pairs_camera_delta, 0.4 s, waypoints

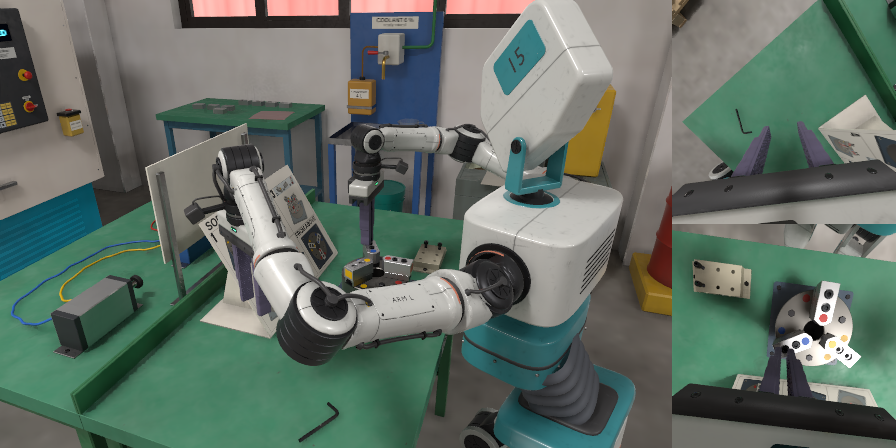R 79 36 1237, 3 90 43, -38 40 -83, 11. L -148 139 884, 2 90 43, -63 -32 71, 50. Base. Camera 697, -2 -91 -42

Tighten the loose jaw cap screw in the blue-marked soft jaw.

R: position x=+4 y=-2 z=+3 rotation rx=+0.9 ry=+36.7 rz=+17.3 grip=-11 | L: position x=+0 y=+0 z=+0 | base forward=+0 left=+0 turn_left=+0.0
